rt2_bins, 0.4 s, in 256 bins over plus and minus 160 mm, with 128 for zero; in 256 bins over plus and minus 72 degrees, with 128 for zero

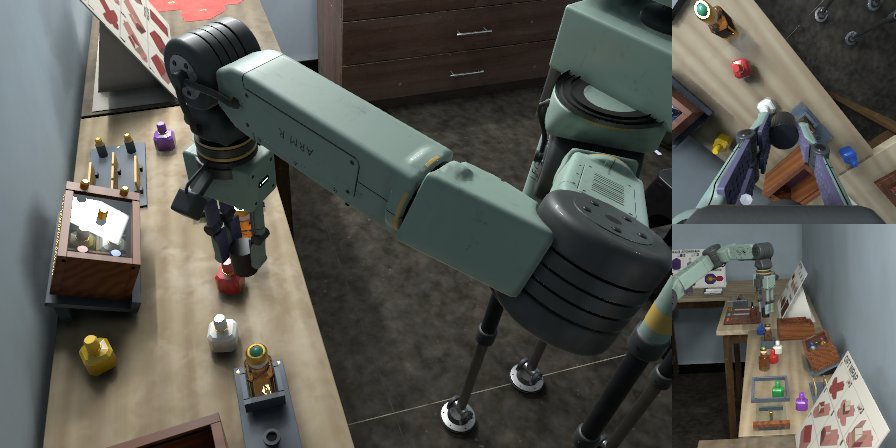R 650 -147 202, 0 0 -100, -51 86 0, 32. Camera 804 322 699, -38 -62 -69, -85 52 0

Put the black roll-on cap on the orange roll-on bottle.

0 137 153 124 127 128 156 200
